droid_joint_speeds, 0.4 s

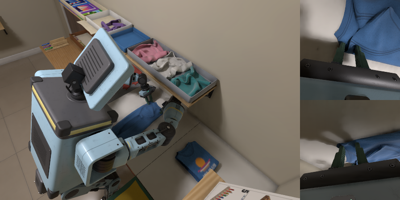R joints 96 12 -85 49 98 -65 -64, 622 -45 779, -3 42 -91, -100 -7 0, 27. L joints 93 23 -83 65 91 -62 -50, 605 90 779, 4 -42 -91, -100 -8 0, 27. Torso joints 416. Base. Camera 1 -578 1831, 44 49 -75, 77 -64 3

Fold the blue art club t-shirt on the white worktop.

[-0.01, 0.03, 0.00, 0.06, -0.01, 0.02, 0.02, 0.84, 0.00, 0.02, -0.01, 0.04, -0.02, 0.00, 0.03, 0.83, 0.000, 0.000, 0.000, 0.000]
